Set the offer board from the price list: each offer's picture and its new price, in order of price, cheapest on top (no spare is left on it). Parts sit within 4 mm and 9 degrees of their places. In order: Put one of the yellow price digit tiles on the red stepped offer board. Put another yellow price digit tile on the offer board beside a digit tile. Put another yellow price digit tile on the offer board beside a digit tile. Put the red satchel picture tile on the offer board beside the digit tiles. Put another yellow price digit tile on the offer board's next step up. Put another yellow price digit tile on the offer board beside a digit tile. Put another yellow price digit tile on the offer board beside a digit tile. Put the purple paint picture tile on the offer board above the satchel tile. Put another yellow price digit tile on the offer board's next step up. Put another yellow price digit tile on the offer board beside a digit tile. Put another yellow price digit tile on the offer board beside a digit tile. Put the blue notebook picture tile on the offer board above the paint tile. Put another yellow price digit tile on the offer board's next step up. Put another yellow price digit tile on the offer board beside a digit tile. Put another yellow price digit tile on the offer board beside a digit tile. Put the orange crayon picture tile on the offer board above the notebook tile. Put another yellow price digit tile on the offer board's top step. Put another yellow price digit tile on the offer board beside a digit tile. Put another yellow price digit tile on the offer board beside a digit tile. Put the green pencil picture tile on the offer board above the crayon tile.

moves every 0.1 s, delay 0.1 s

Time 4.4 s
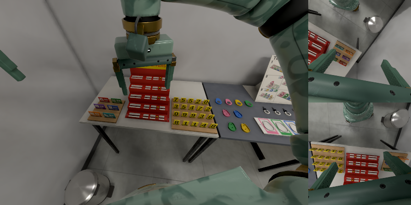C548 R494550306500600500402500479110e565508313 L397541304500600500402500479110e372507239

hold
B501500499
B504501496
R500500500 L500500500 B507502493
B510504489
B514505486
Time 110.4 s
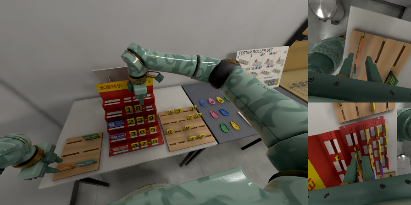C548 R486594334500600501522501402013e557547321 L393635275500600500479500598030e362552215

R545524485
R542533485499500499517
R538538486
R535540487499500500500
R532543488
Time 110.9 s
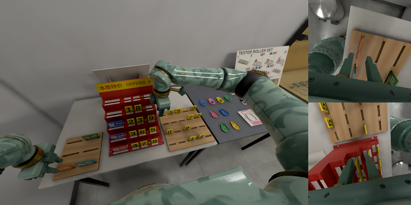C548 R508607327500600501522501402030e580556316 L393635275500600500479500598030e362552215

R529543489
R523541491
R516537494
R509527497
R504517498
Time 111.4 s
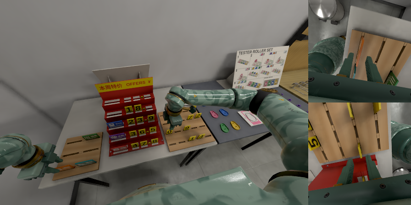C548 R522630322500600500522500402030e593567308 L393635275500600500479500598030e362552215

R501508499
hold
hold
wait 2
R499499500
hold
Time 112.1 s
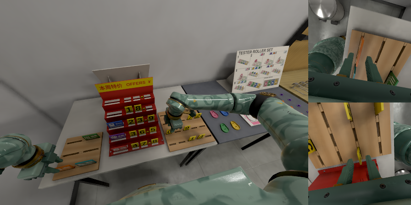C548 R523634321500600500522500402030e593569306 L393635275500600500479500598030e362552215

hold
hold
R499507500499501500500
R497514500
R498516500
R500513500
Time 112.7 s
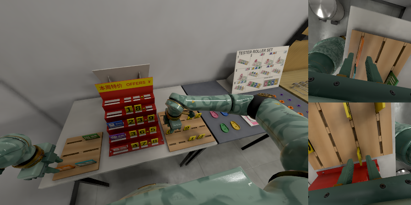C548 R522638321500600499521499402030e592572306 L393635275500600500479500598030e362552215

R500509499
R500505499
R500502500
hold
hold
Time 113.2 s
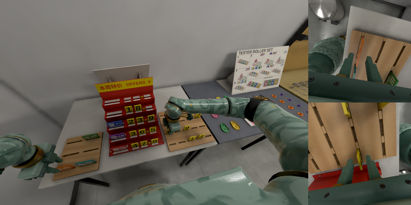C548 R522642322500600499521499402030e592573305 L393635275500600500479500598030e362552215

R500499500500500500470
hold
hold
hold
R501499499
R501494499
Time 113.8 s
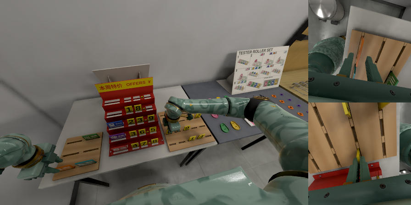C548 R522641322500600499521499402004e592573306 L393635275500600500479500598030e362552215

R500486500
R498475501
R497465502
R493456505
R488450508
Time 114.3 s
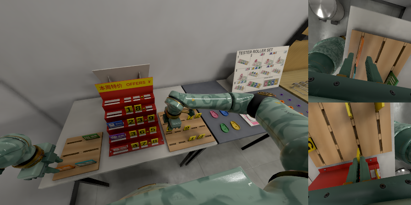C548 R521631322500600499521499402004e592568307 L393635275500600500479500598030e362552215

R484448510
R481448512
R477452515500500499500
R472456518
R467466521501500500500
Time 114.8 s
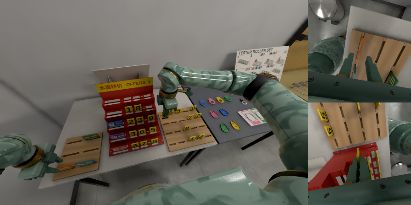C548 R511602329501600499521499402004e580551317 L393635275500600500479500598030e362552216

R464476523
R466493521
R471508518
R483515511
R492514505
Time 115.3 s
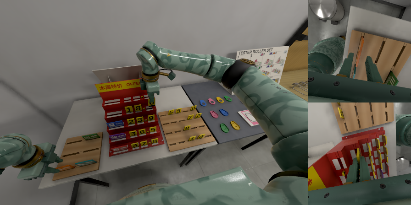C548 R494596339501600499521499402004e563548320 L393635275500600500479500598030e362552215

R498508502
hold
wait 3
R501500499
hold
hold
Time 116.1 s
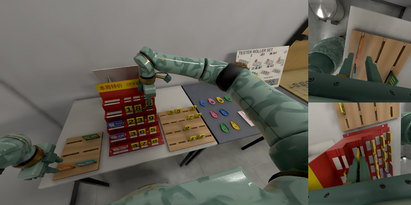C548 R493599340500600500521500402004e562550320 L393635275500600500479500598030e362552215

hold
R500504499 L500507500
R500509499 L500515499
R500511499 L500516499
R500510500 L500513500
R500509500 L501509500
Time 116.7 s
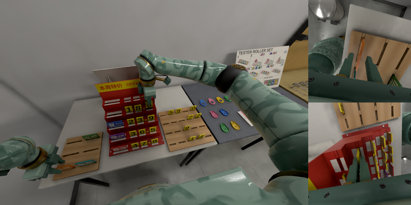C548 R493602340500600500521500402004e562552320 L393640275500600500479500598030e363554217

R500507499 L501505500
hold
hold
R500501500500499500500
hold
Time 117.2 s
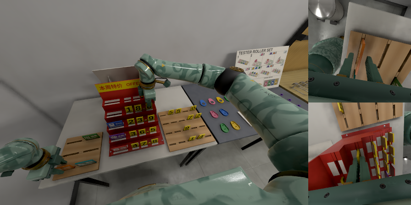C548 R493605340500600500521500402004e562553320 L393642275500600500479500598030e363555218

hold
R501501500500500500515 L500500500500500500470
R501501500500500500509
hold
R500500499
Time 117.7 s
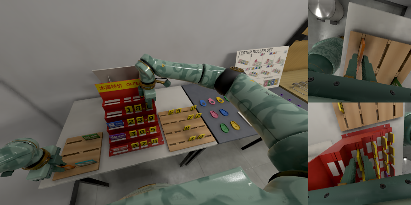C548 R493605340500600500522500402014e562553320 L393642275500600500478500598004e363555217

R500499499 L500498499
R500494499 L500494499
R500488500 L501487500
R502482499 L502477502
R505476497 L504468505
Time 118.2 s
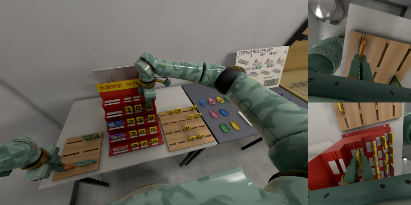C548 R493602340500600500522500402013e563551320 L394638275500600500478500598004e362553216

R515475493 L511461512
R526478488500500500517 L518458520
R537488483 L525460527
R543499479 L529464531
R544510478 L530468533
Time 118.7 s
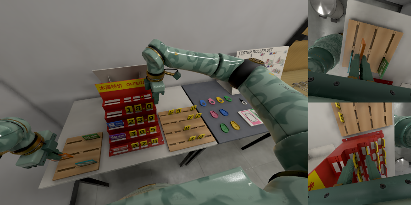C548 R505592334500600501522501402030e578547318 L402618285500600500479500598004e363553227

R543518479 L531470533
R542523479 L533471534
R540526479 L533472534
R539527480 L534473533
R539528481 L535474533
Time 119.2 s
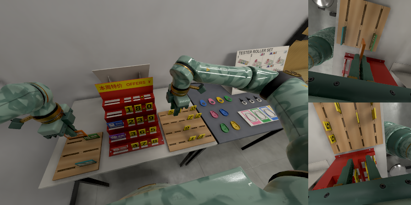C548 R527603323500600501522501402030e601554307 L419602303500600500479500598004e371553252

R537530481 L536477533501500499500
R536531482 L536480534
R534533483499500500500 L538487535
R531534484 L538496534
R524533487 L532509530
